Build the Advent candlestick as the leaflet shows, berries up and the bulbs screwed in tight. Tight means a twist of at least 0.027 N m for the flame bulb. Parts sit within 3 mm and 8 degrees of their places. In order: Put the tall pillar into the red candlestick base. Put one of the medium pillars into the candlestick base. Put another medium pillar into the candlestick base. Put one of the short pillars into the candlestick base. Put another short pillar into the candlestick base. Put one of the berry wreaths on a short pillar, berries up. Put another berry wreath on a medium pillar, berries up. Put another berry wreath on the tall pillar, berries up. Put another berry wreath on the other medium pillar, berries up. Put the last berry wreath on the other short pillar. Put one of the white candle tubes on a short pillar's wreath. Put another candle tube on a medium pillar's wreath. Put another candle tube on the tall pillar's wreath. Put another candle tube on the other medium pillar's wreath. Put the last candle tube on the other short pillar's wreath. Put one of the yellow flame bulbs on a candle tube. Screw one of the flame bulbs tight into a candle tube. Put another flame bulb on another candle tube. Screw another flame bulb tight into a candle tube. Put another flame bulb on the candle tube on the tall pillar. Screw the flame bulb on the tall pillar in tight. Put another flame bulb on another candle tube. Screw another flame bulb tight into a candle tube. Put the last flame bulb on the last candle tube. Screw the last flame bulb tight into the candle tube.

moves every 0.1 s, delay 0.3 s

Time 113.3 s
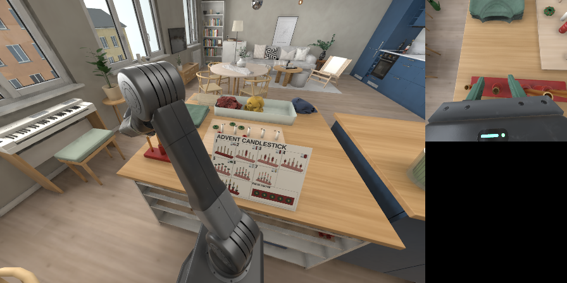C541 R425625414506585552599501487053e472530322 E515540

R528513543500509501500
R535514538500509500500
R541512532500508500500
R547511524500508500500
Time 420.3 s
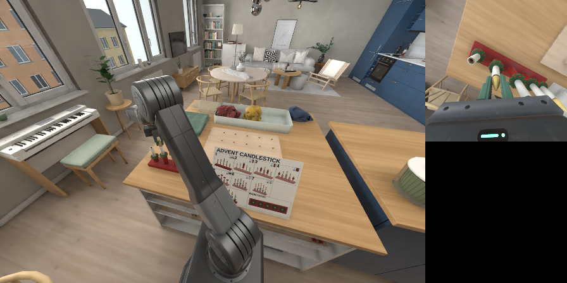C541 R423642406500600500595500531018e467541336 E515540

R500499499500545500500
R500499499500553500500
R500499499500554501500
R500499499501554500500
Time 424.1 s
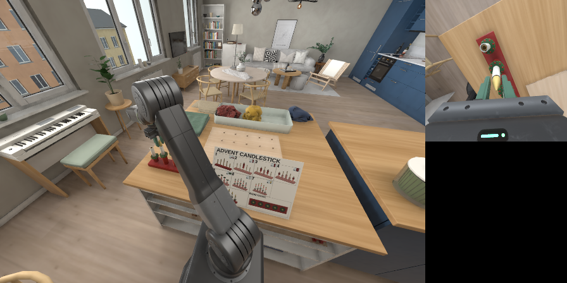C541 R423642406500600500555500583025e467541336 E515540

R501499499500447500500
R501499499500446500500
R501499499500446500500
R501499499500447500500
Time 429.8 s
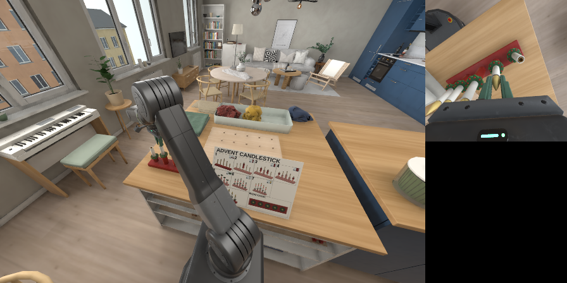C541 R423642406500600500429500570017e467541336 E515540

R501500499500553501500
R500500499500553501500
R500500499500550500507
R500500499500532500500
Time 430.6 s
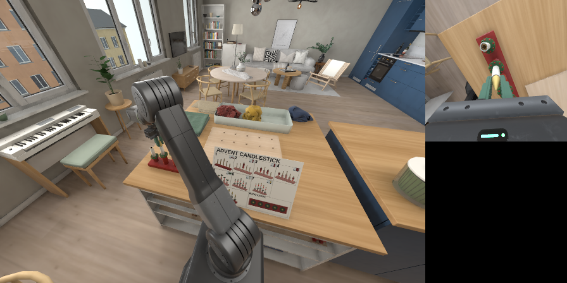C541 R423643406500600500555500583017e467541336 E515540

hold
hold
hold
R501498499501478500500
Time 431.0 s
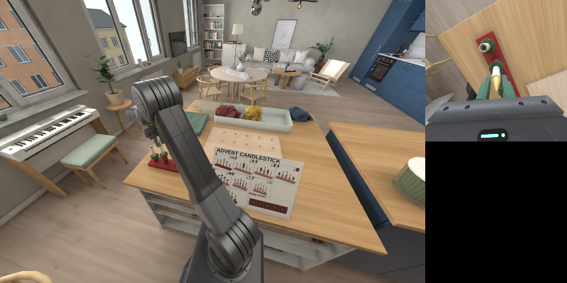C541 R423643406500600500556500583024e467541336 E515540

R501498499501456500500
R501499499500447500500
R501500499499446500500
R501499499500446500500
R501498499500446501500
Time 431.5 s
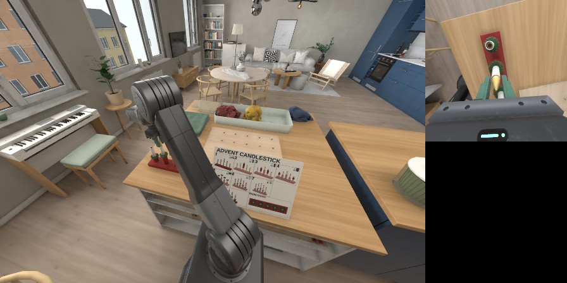C541 R423642406500600500527499596024e467541336 E515540

R501498499500446500500
R501499499500446500500
R500500498500446500500
R501500499500447500500
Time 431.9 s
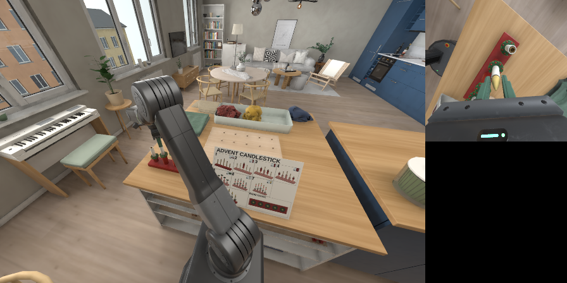C541 R423642406500600500450500586024e467541336 E515540

R501499499500447500500
R501499499500446500500
R501499499500446500500
R501499499500446500500
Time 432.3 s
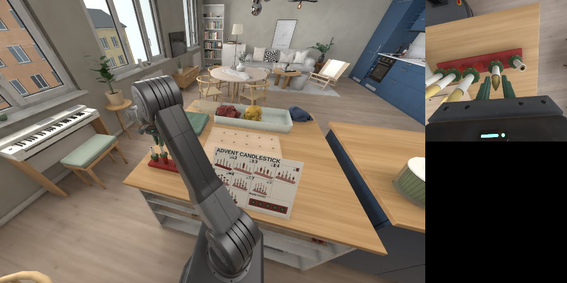C541 R423643406500600500403500524024e467541336 E515540

R501499499500446500500
R501500499500447500500
R501499499500447500500
R501499499500446500500
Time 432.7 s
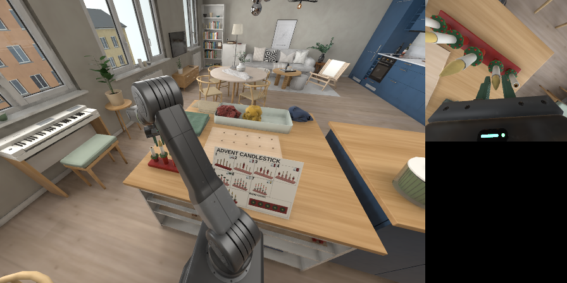C541 R423643406500600500415500447024e467541336 E515540

R501499499500446500500
R500499499500446500500
R500499499500446500500
R501499499501447500500
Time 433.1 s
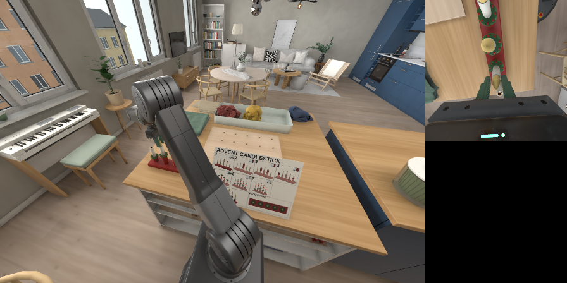C541 R423643406500600500479500402024e467541336 E515540

R501499499500447500500
R501499499500446500500
R501499499500446501500
R501499499500446501500
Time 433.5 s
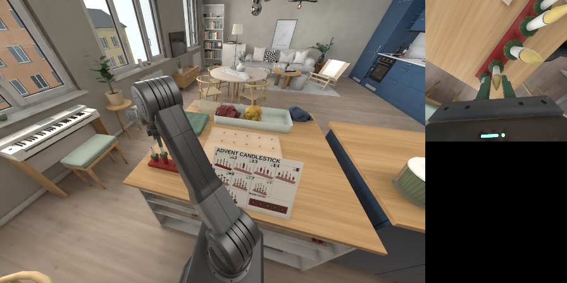C541 R423643406500600500563500423024e467541336 E515540

R501499499500446500500
R500499499500450500491
R500499499500468500500
R501499498500488500500
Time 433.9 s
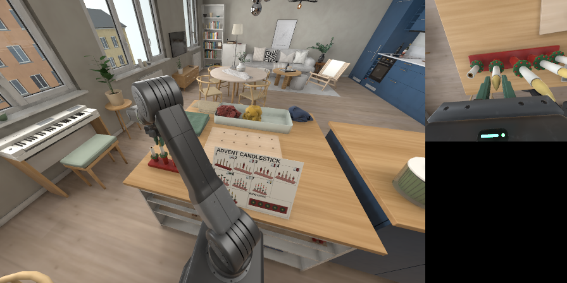C541 R423643406500600500598500482024e467541336 E515540

hold
hold
hold
hold
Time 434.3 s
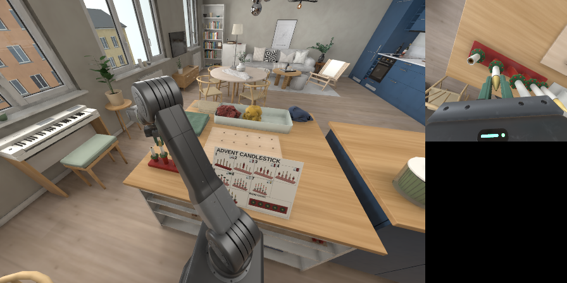C541 R423643406501600500595500531018e467541336 E515540

R500500499500522500500
R501500499500544500500
R500500499500553500500
R500500499500554500500
R500500498501554500500
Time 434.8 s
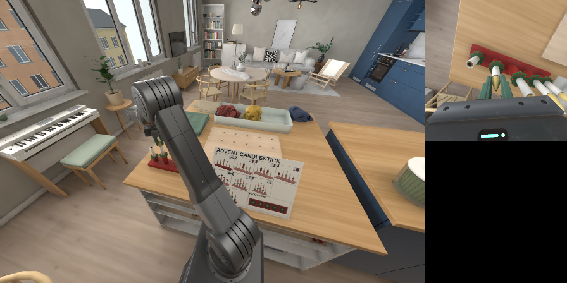C541 R423643406501600500600499509018e467541336 E515540

R500500498501554500500
R500499499500554501500
R500499499500554501500
R500499499500553500500
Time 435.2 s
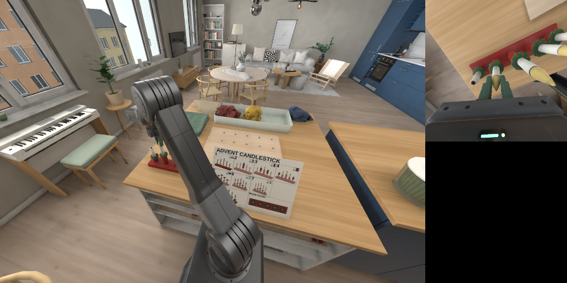C541 R423643406501600500569500428018e467541336 E515540

R500499499500553500500
R500499499500554500500
R500499499500554501500
R500499499501554501500
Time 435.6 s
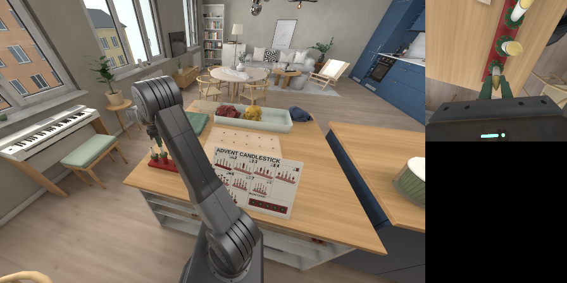C541 R423643406501600500507500400018e467541336 E515540

R500499499501554500500
R500499499500553500500
R500499499500553501500
R500499499500554501500
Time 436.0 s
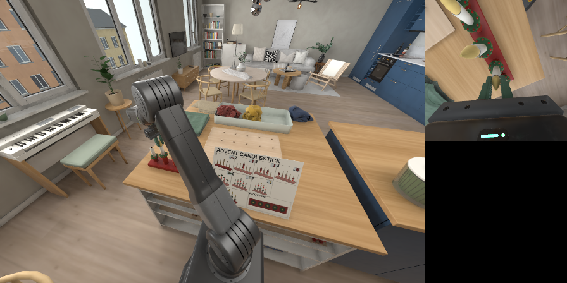C541 R423643406500600500425500433018e467541336 E515540

R500499499500554500500
R500499499500554500497
R500499499500554500500
R500499499500554501500
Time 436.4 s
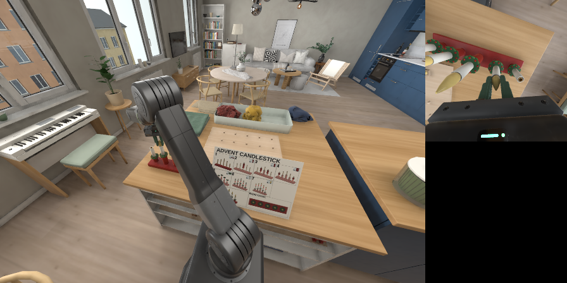C541 R423643406500600500400500497018e467541336 E515540

R501499499500553501500
R501499499501554500500
R501499500500554500500
R500499500500554500500
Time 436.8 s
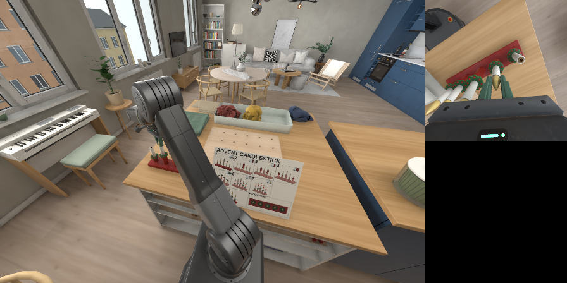C541 R423643406500600500428500569018e467541336 E515540

R501499500500554500500
R500500499501554500500
R500500499501550500516
R501499499500532500500
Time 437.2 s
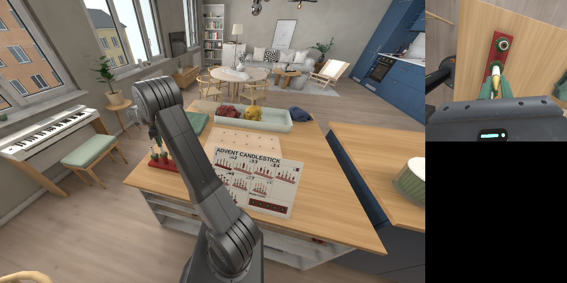C541 R423643406500600499500501600018e467541336 E515540

R501499499500513500500
hold
hold
hold
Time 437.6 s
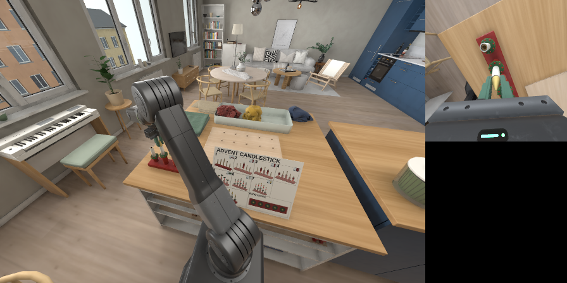C541 R423643406500600500555500584018e467541336 E515540

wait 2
R501493498
R501484499
R502471500500499500500
R506461501500497500500
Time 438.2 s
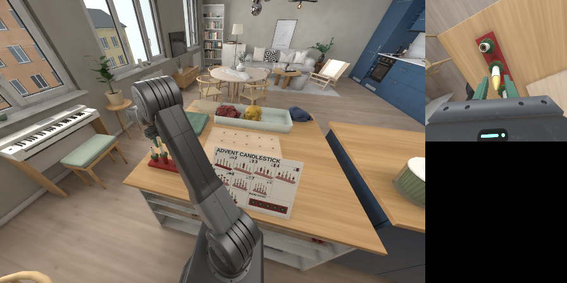C541 R423642406500600500556500583034e467541336 E515540

R517459502500491500500
R528463505500486500500
R535473507500483500500
R536482507500481500500
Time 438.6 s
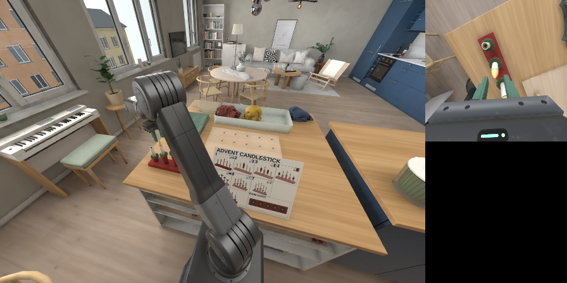C541 R425630406500600500552500585034e470538334 E515540

R536492506500481500500
R537499506500481500500
R537508505500481500500
R536515505500481500500
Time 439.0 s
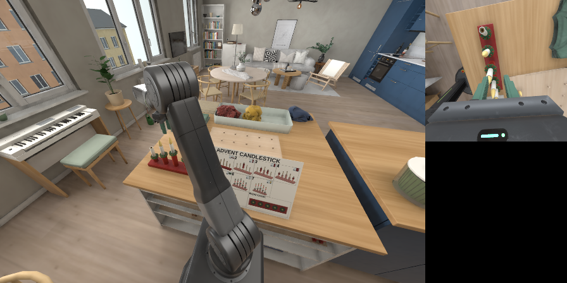C541 R439619410500600500528500596034e479532331 E515540

R536521505500481499500
R536525505500481500500
R537528505500481500500
R538530506500481500500
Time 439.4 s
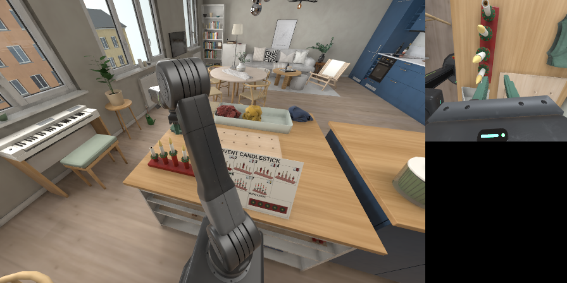C541 R454624413500600500500500600034e485530332 E515540

R537530506501481500500
R536529506501481500500
R537529505500481499500
R537530505500481499500
